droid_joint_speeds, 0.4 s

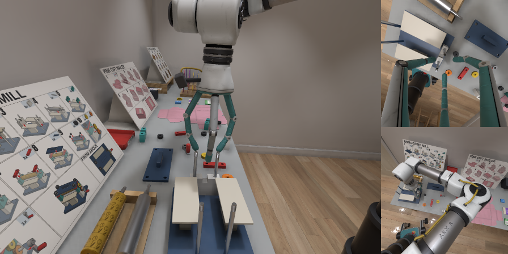R joints 72 61 -88 108 -104 78 -19, 435 -243 133, 1 0 -100, -39 -92 -1, 52, tips 0 -33 200, 28 16 199, -28 16 199. Torso joints 461. Base. Camera 633 127 364, -34 -86 -38, -93 35 5

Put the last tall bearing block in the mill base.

[-0.02, 0.64, 0.01, 0.34, 0.08, -0.06, 1.01, 0.70, 0.000, 0.000, 0.000, 0.000, 0.000, 0.000, 0.000, 0.000, 0.000, -0.002, 0.000, 0.000, 0.000]
